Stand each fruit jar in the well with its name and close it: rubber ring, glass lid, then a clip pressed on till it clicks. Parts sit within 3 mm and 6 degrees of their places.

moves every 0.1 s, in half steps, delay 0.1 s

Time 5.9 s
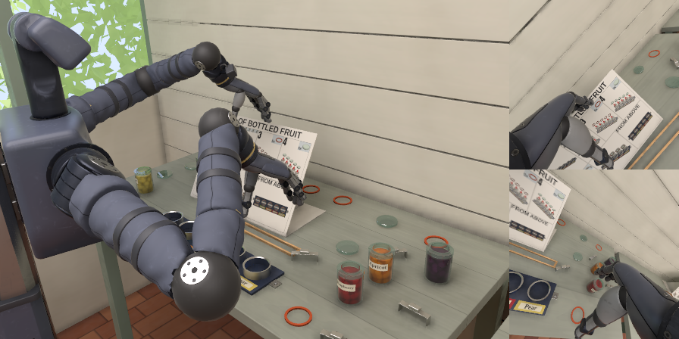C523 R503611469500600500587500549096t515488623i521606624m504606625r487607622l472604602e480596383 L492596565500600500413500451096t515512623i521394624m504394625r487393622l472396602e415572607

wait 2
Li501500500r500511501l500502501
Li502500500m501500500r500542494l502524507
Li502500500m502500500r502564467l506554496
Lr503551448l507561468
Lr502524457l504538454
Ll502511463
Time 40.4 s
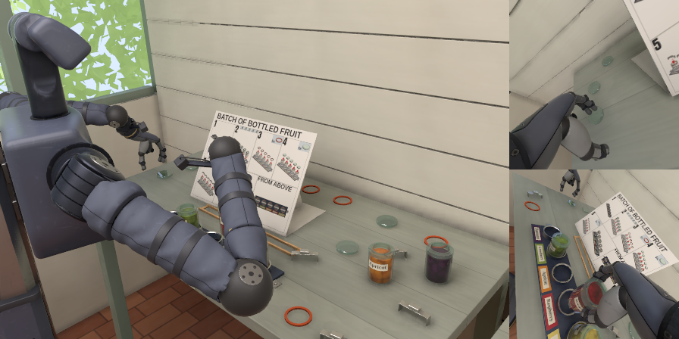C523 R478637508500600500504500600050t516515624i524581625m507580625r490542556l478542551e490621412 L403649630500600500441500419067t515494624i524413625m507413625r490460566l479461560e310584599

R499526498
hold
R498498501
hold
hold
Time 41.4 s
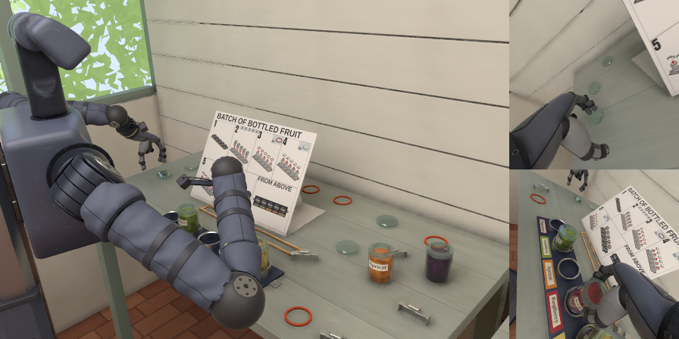C523 R478647509499600500502500600050t515515624i524581625m507580625r490542556l478542551e487625410 L403649630500600500441500419067t515494624i524413625m507413625r490460566l479461560e310584599

R500528500
R500520500t501517497i499492499m499491498r500501500
R499510498t500506500i500497500m500497500
Rt500499500i500501500m500501500r500499500
Rt500498500i500502500m501502500r500499500
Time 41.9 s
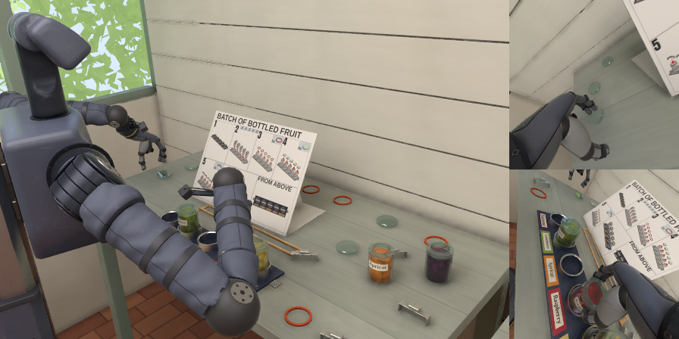C523 R478653509500600500502500600052t515514624i524581625m506580626r490543556l478542551e485627409 L403649630500600500441500419067t515494624i524413625m507413625r490460566l479461560e310584599

Rt500497500i500503500m500503500
Rt500496500i500504500m500504500
Rt500494500i500505500m500506500r500500503l500498504
Rm500504500r500499503l500499503
Rr500499507l501498506
Rl501500503
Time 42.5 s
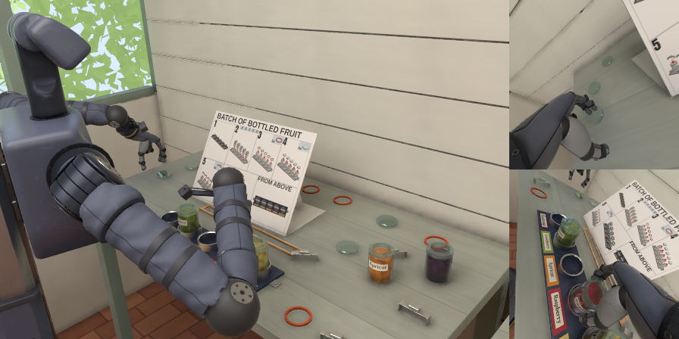C523 R478653509500600500502500600066t515507624i524588625m507587625r490541559l478540554e485627409 L403649630500600500441500419067t515494624i524413625m507413625r490460566l479461560e310584599

Rl500500503
Rr500500502l500500502
Rr500500502
Rr500500502
Rl500500501
R500496500t500496500i500504500m500505500
R500472500t500494500i500506500m500507500
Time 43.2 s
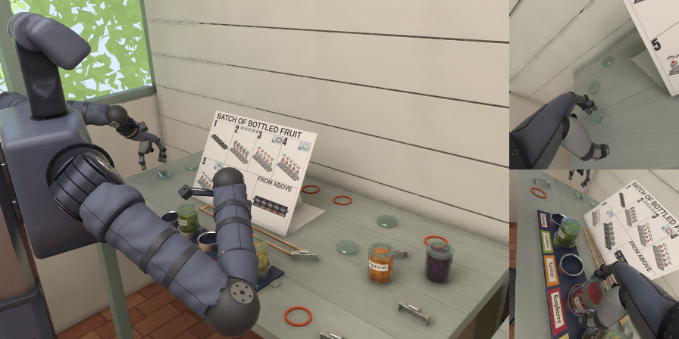C523 R478653509500600500502500600066t515506624i524588625m507587625r490540565l478540558e485627408 L403649630500600500441500419067t515494624i524413625m507413625r490460566l479461560e310584599

R504446499l501499501
R525432493500508500500
R553432484500518500500
R579452474500524500500
R597478468500524500500
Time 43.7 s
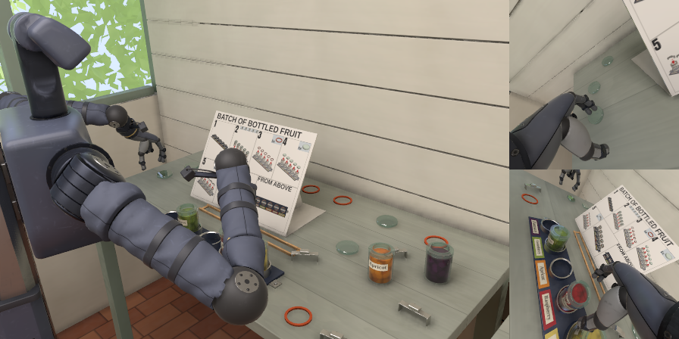C523 R484640507500600500508500600078t515500624i524594625m507594625r490540566l479539560e489621409 L403649630500600500441500419067t515494624i524413625m507413625r490460566l479461560e310584599

R605494466500524500500
R608498467500526500500
R608500467500526500500
R607500468499526498500
R605500466500526497500
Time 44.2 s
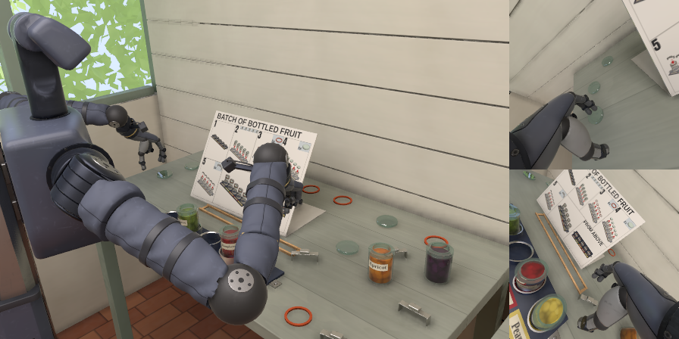C523 R511637499499600500531500595079t515500624i524594625m507594625r490540566l479539560e488616403 L403649630500600500441500419067t515494624i524413625m507413625r490460566l479461560e310584599

R605500466500526497500
R607500468499526498500
R607498468500526500500
R607500468500526500500
R605500469500526497500
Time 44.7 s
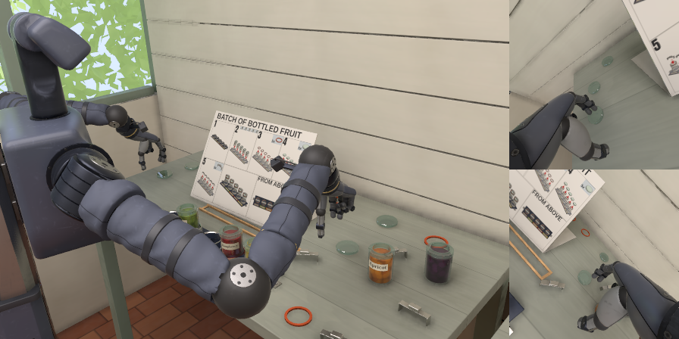C523 R540637490499600500553500585079t515500624i524594625m507594625r490540566l479539560e490614405 L403649630500600500441500419067t515494624i524413625m507413625r490460566l479461560e310584599

R598508470500524497500
R589516471499522498500
R564526481499518498500
R535532490500512497500e503502508
R515522496500506497500
